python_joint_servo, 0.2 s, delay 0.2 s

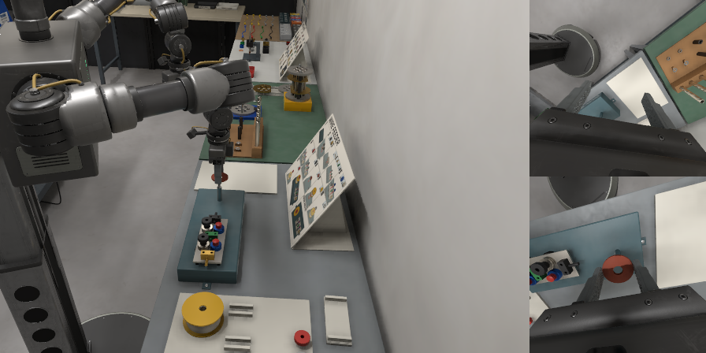R joints 94 -8 -114 88 -66 5 26, 462 34 1000, 0 0 -100, 34 94 0, 52. L joints 124 43 -126 134 -65 10 -75, 399 294 1137, 0 0 -100, 95 32 0, 90. Torso joints 880. Camera 211 -1031 1705, 30 78 -54, 94 -33 4
right.servo_j([1.639, -0.136, -1.986, 1.542, -1.149, 0.081, 0.458])
right.gripper.move(0.052)
left.servo_j([2.157, 0.750, -2.196, 2.344, -1.140, 0.166, -1.315])
left.gripper.move(0.090)
torso.move(0.880)

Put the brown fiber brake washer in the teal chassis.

right.servo_j([1.620, -0.138, -1.998, 1.530, -1.139, 0.067, 0.450])
right.gripper.move(0.050)
